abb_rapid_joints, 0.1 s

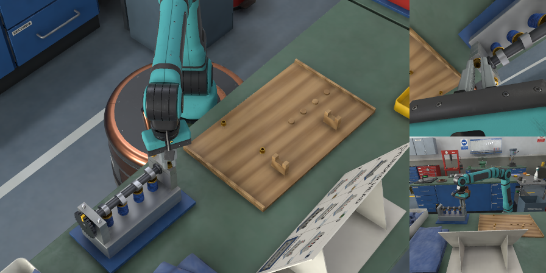R joints 68 9 83 0 88 156, 322 -642 169, -1 0 -100, -69 -72 1, 12. Camera 888 -1549 1533, -29 57 -77, 90 43 -2
MoveAbsJ [67.7,9.3,82.7,-0.4,87.8,156.2], vmax, fine, tool0;
g_MoveTo 12.5;

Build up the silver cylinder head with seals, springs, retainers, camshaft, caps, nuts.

MoveAbsJ [67.8,9.4,82.9,0.0,87.8,164.7], vmax, fine, tool0;
g_MoveTo 0.1;
